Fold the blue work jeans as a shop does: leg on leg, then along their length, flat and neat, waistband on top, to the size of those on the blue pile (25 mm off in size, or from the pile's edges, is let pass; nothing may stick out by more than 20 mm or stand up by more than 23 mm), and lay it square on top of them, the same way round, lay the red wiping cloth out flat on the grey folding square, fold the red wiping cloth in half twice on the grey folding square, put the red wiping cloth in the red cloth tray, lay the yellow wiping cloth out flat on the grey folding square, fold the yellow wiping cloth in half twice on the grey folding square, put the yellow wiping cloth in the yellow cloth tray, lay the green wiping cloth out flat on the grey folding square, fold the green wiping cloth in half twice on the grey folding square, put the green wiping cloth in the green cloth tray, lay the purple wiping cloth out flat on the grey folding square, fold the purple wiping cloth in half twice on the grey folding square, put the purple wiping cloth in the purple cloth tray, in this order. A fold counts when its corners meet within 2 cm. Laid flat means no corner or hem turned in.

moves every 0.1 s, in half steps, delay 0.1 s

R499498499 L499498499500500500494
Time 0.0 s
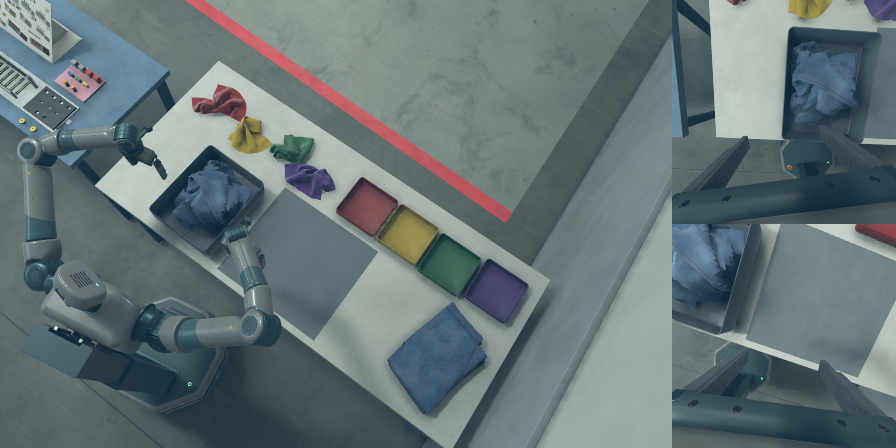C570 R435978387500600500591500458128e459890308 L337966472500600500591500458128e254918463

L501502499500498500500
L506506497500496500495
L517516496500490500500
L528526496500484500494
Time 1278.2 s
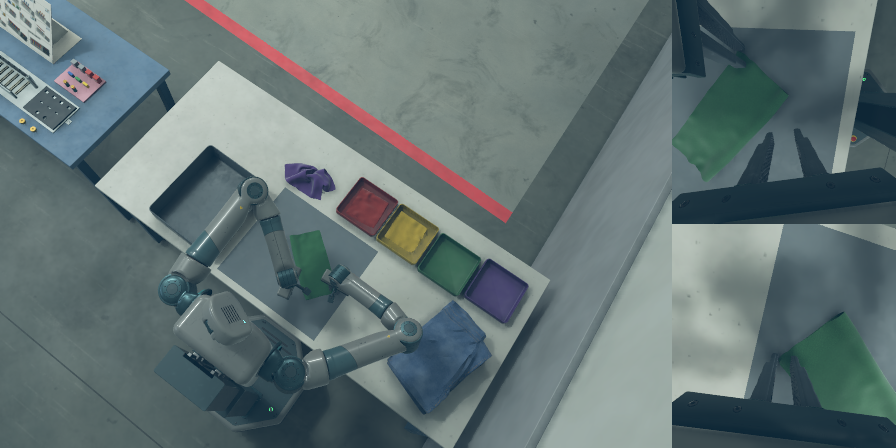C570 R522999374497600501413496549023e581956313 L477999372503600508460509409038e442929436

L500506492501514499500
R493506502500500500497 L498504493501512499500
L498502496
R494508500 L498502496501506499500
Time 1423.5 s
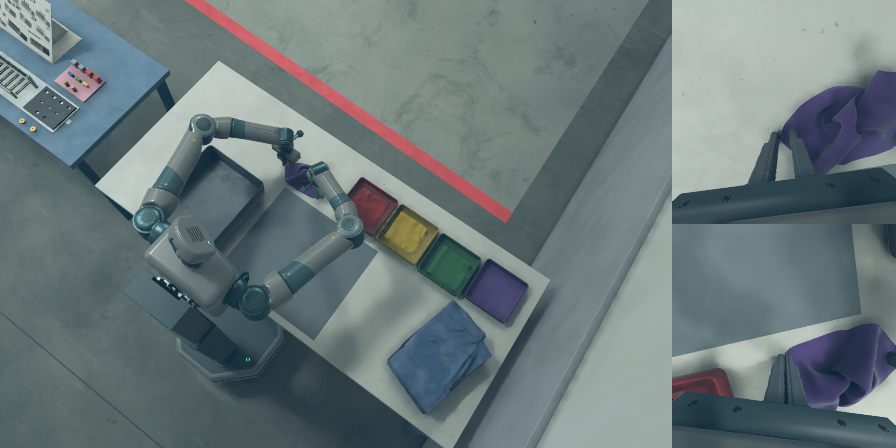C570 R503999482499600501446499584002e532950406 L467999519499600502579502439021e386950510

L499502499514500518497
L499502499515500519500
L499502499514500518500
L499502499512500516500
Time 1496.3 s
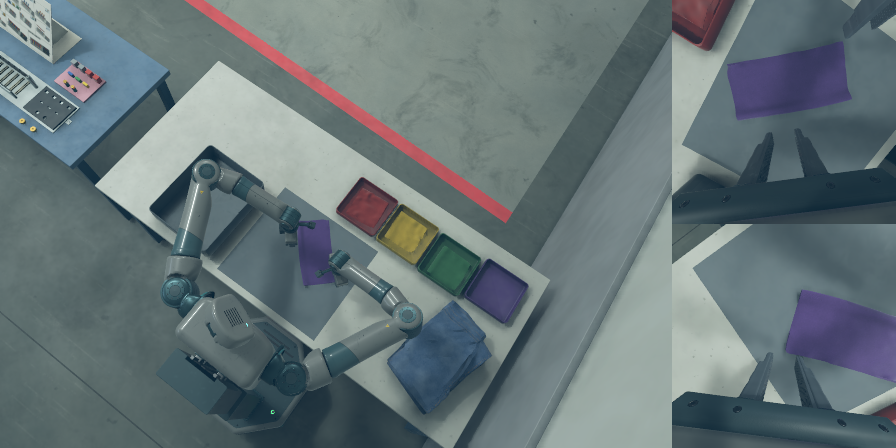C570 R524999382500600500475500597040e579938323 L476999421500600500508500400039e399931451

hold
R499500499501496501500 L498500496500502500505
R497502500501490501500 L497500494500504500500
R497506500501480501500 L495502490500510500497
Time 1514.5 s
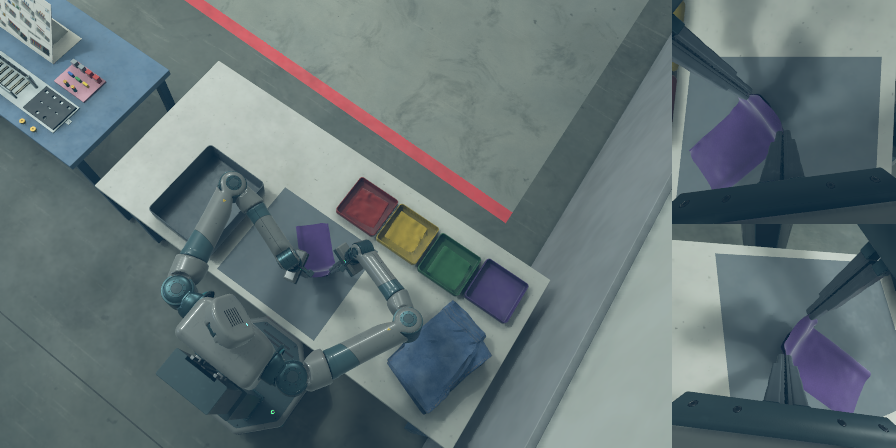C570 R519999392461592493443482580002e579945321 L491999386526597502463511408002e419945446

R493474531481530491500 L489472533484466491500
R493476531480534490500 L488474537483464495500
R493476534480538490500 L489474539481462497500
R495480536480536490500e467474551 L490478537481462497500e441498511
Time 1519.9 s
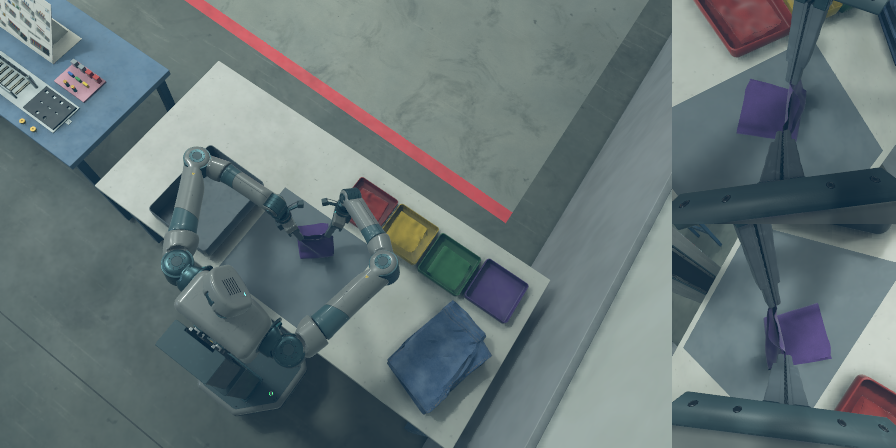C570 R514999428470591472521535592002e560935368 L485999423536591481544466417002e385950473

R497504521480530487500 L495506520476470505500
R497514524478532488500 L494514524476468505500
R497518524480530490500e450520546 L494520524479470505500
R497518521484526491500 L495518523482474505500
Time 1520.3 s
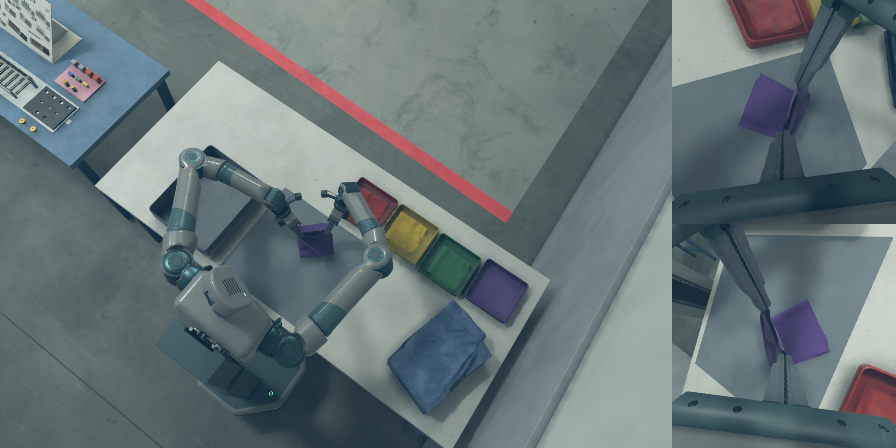C570 R513999431471590466537543582002e554936374 L485999427537590476558457431002e381953473

R499514516488518492500 L496514516486482503500
R500508508 L498508509
hold
hold
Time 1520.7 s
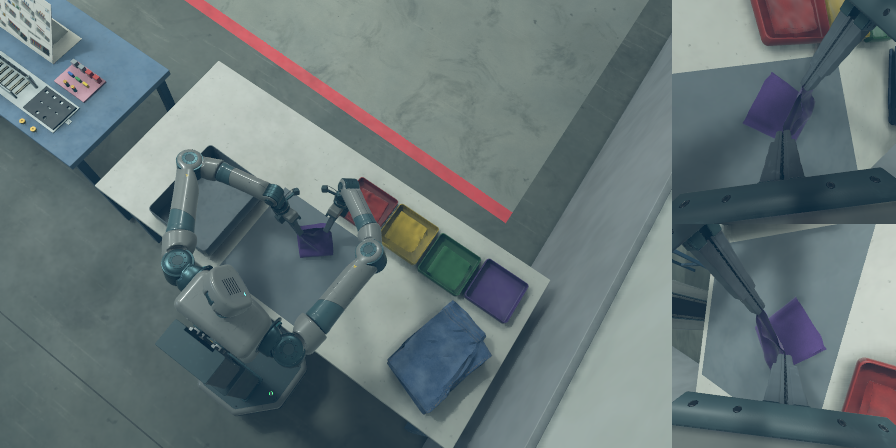C570 R512999434470588463546547575002e549938379 L484999430538588473565453440002e378956473

hold
hold
R501502501500504497500 L499504501499496501500
R500508506497506494500 L497508506496494504500
R498516514494512492500 L498516514492490506500
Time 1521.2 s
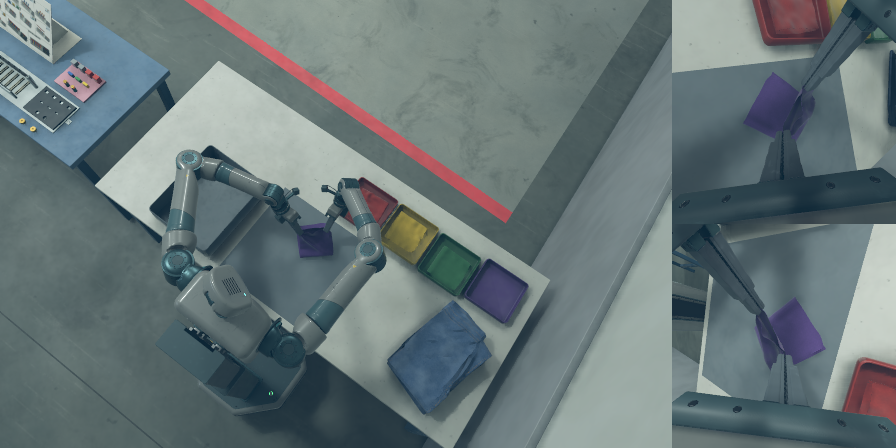C570 R512999434470588463547547575002e549938379 L484999430538588473566453441002e377956472

R498524520492514490500 L495522520489488506500
R497528524491514489500 L495528523489486506500e497510497
R498530526492512490500 L495532523489486506500
R498530523494510492500 L495532520
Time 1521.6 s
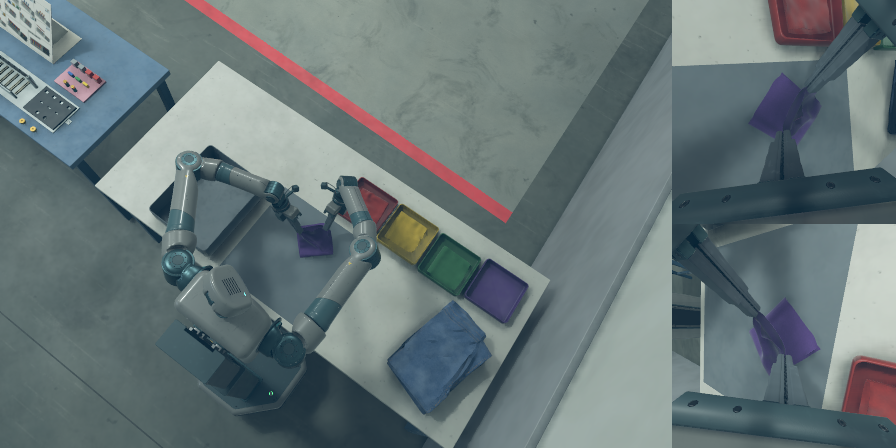C570 R512999438472588461554548569002e544941383 L484999433537588470570452448002e377957472

R500532521495506493500 L494534522494494503500
R499530518496504496500 L494532519496496502500
R498530517 L494532519496496502500
R499524513 L495528517
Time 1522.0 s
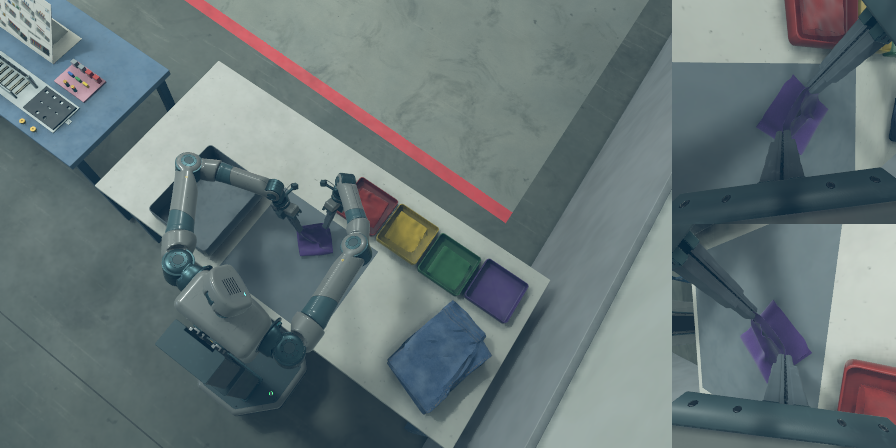C570 R511999441472587459558549565002e537946387 L484999437537587469573451452002e376960472

R498518509500502497500 L496522513
R499510504 L497514506
R500504500
hold
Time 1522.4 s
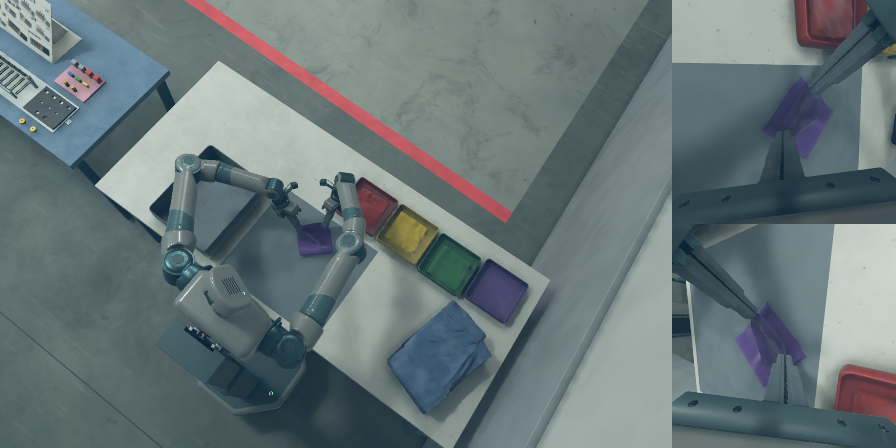C570 R511999443473587459559549565002e532950390 L483999439538587468574451453002e375962471

L499500499
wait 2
R501500499 L497502500499500501500
R501502501500500500500 L497504503
R502506504499500499500 L497508506497500500500
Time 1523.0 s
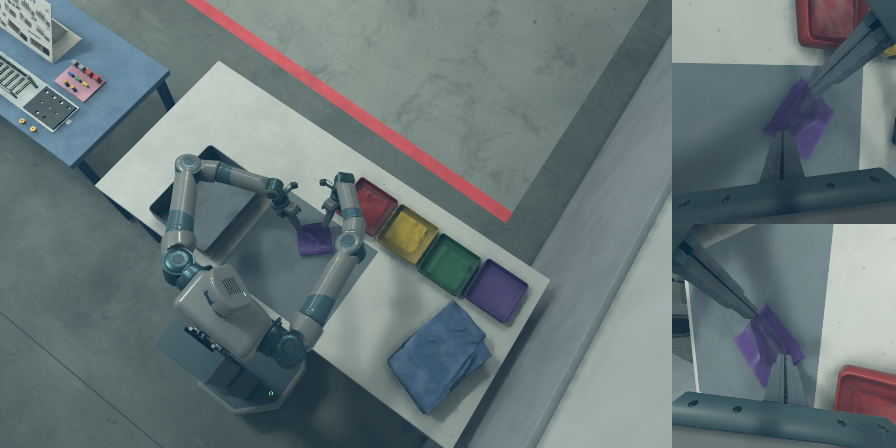C570 R511999443473587459559549565002e532951390 L483999439538587468574451454002e375962471

R503508506 L498512509
R502510504499500499500 L496514507497500500500
R502510504499500499500 L497514506
R503510503 L497514503
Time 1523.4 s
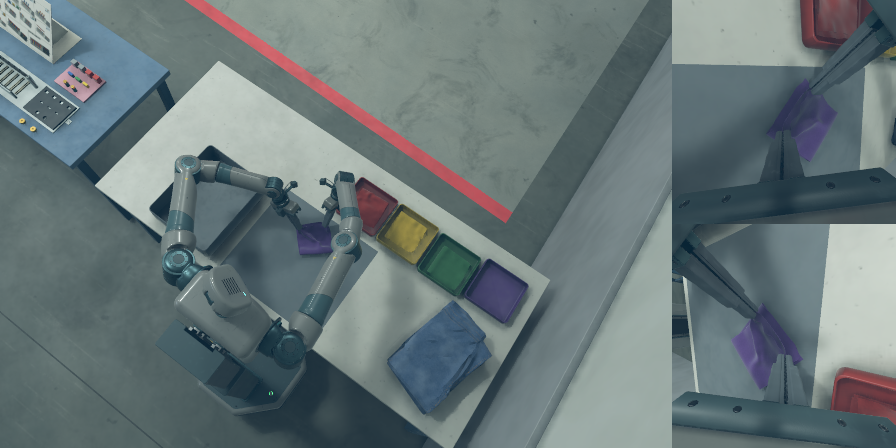C570 R511999445473586458559550564002e528953391 L483999441538586467574450454002e374963471

R501510501 L496514502
R503510500 L497512500
R501508499 L497510500
hold
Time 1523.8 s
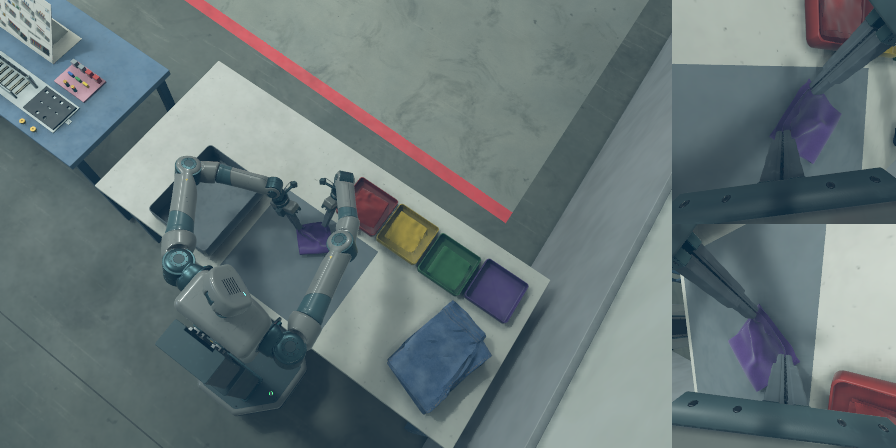C570 R511999446473586457559550564002e525956393 L483999442538586466574450455002e374965470

R503500497
hold
hold
hold
L497500497503502503515
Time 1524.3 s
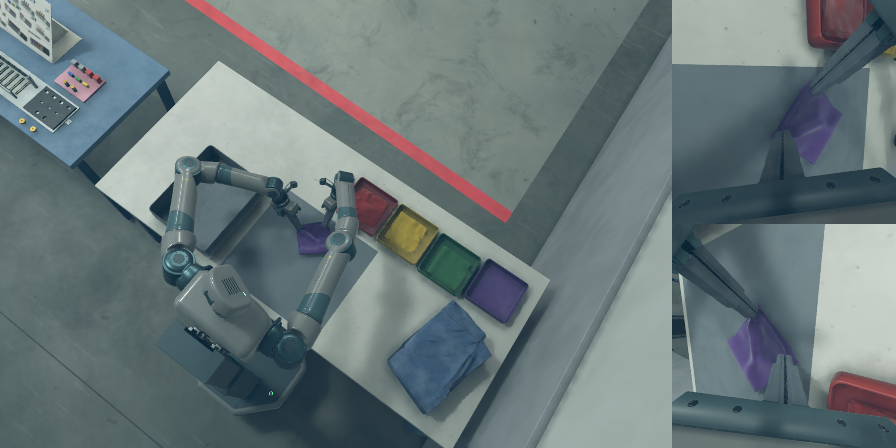C570 R511999446473586457559550564002e524957393 L483999442538586466574450455002e374965470

L496500499506504503507
L497500500509506502500
L500500503513506504497
L499502501516506504500
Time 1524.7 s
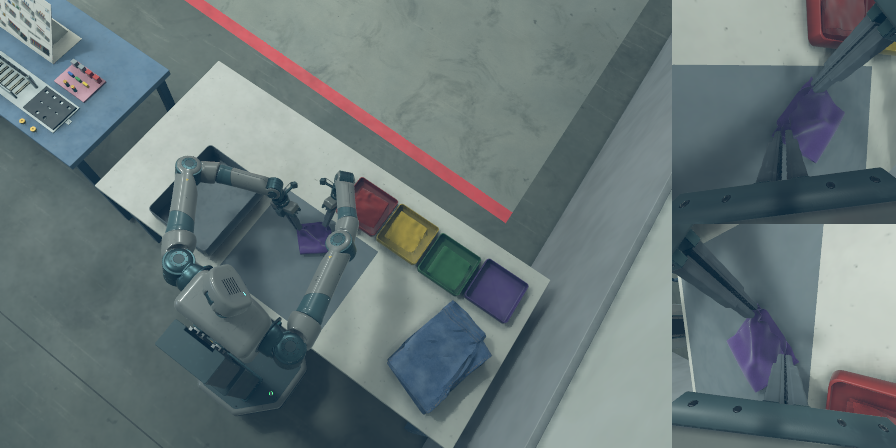C570 R512999446473586457559550564002e524957393 L482999442537587468573451452008e375965470

L497502503517508505500
L493504502517506511500
L493502502516504515504
L492502503518502519500
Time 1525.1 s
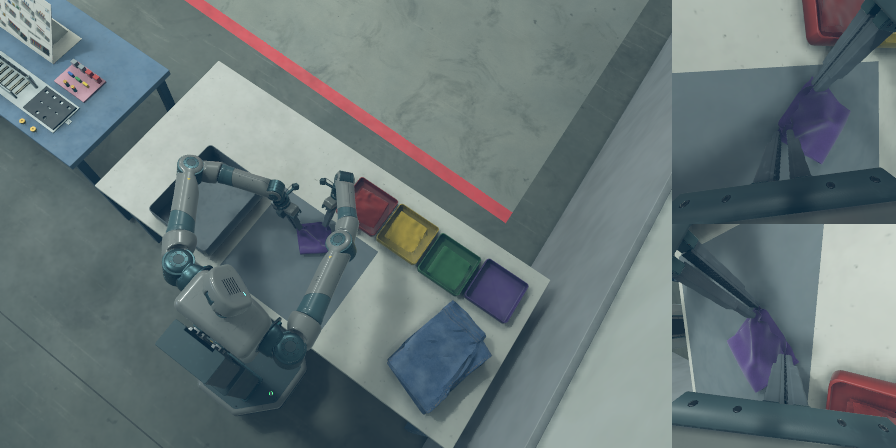C570 R511999446473586457559550564002e524957393 L482999443533591474573457446012e377963471

L492502506518500522500e551474506
L488502508518500525500
L488500508518500525500
L485500508517500523500
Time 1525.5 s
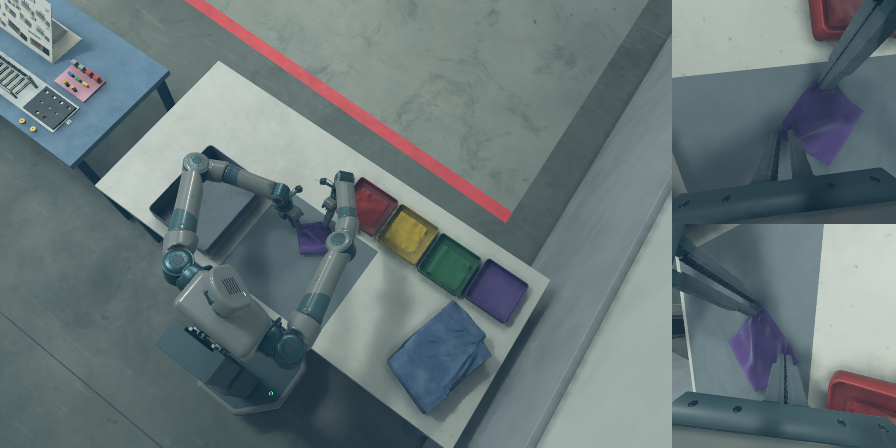C570 R511999446473586458559550564002e524957393 L481999444523596482576471442016e383959472

L486500506517500520504
L488500508514500518500
L490498505512500514497
L494498503508500510500
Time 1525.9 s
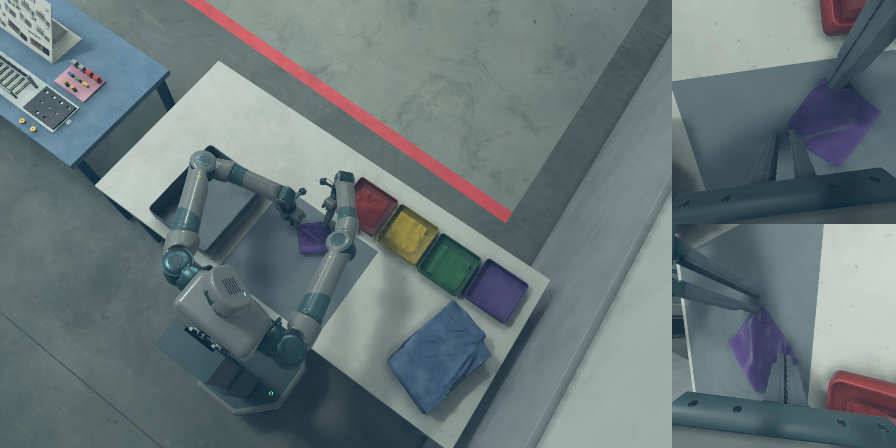C570 R511999446473586458559550564002e524957393 L478999445512599491579485440020e390956472

hold
L499498499
hold
hold
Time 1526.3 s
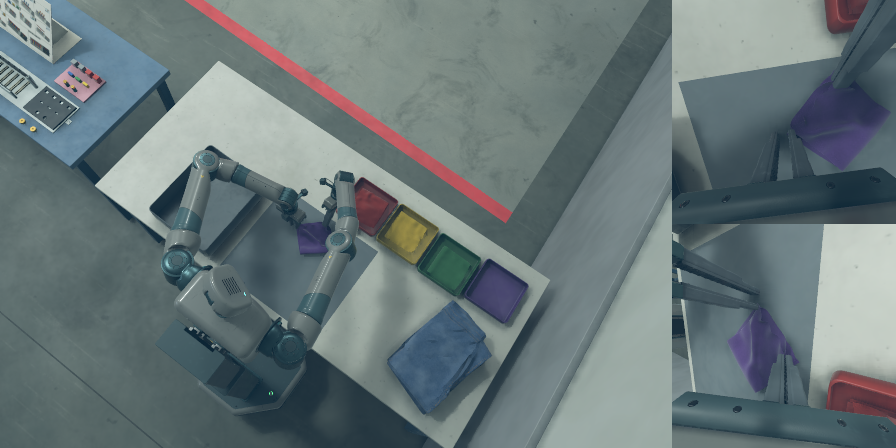C570 R511999446473586458559550564002e524957393 L478999446508599494579490440018e393955472

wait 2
R501498496503500500514 L499496499
R501498496506498500507 L497492500501500501505
R503500497511496499500 L493488502
R503500500514494499503 L492484503503500503500
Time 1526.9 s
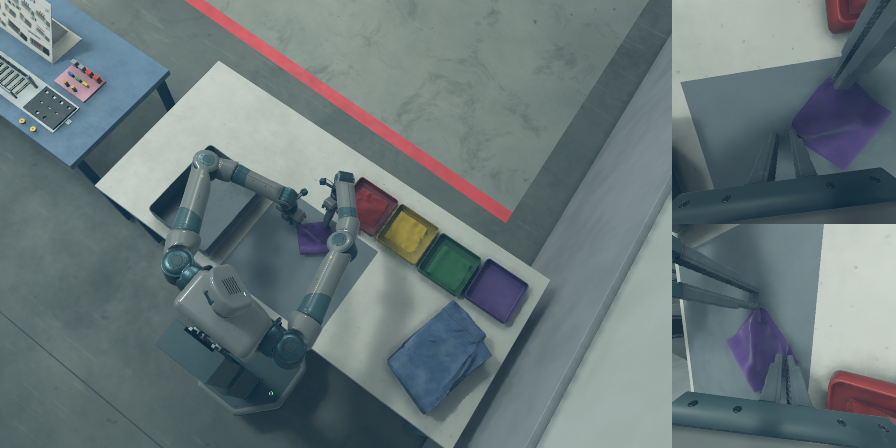C570 R511999446474587459559549565008e525956393 L477999446508600494579490440023e392955472

R504502501517494499500 L487482505503500503500
R503502503518492501504e535478486 L485478505503500506500
R503502503518494498500 L480470507503500506500
R503500503517496496500 L475460504503500506505
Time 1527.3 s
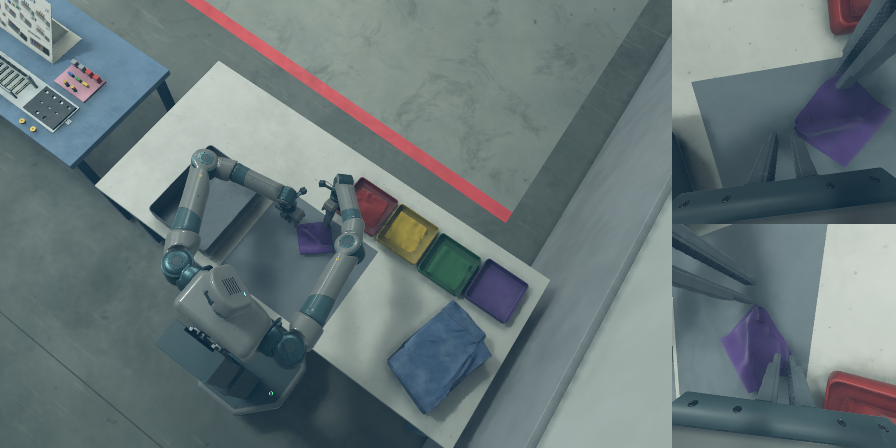C570 R512999447475591465556542571013e531953390 L475999447506600495579492440023e392953472

R503500500515498492500 L465444500503500506500
R504500501514500491500 L453432495505500507500e473452505
R504500501515500489500 L446422491505500507500
R503500503515500489503 L444420487505500507500
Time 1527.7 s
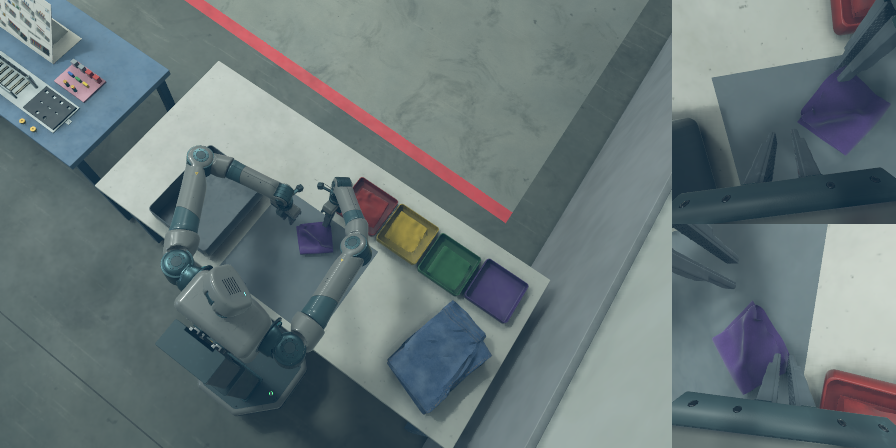C570 R513999448480594473557534575013e537948388 L470999448503600497580496440028e388949473

R504500501515500489500 L447428487503500506500
R503500503515500489500 L455440486503500506503
R503500503516500488500 L468458490
R503500503519500488500 L481474494
